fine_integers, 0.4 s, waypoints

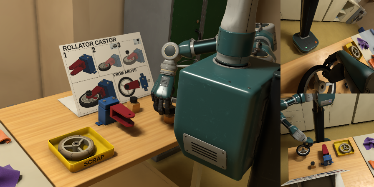R 412 -327 903, 6 -18 -98, -30 94 -19, 14, tips 16 32 124, 25 60 125, 5 62 125, -10 40 59, -21 40 53. Base. Camera -225 676 1538, 55 -71 -44, -78 -63 5
41238,-32669,90278,-4794,30603,-2892,1355,1556,3246,12373,2509,5990,12526,545,6211,12479,-984,4044,5924,-2106,4037,5311,0,0,0

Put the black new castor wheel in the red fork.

41002,-32651,90305,-4920,30533,-2988,0,1707,4773,11943,2209,5290,12326,645,5611,12279,-984,4144,5624,-2113,4145,5150,-7,2,-2
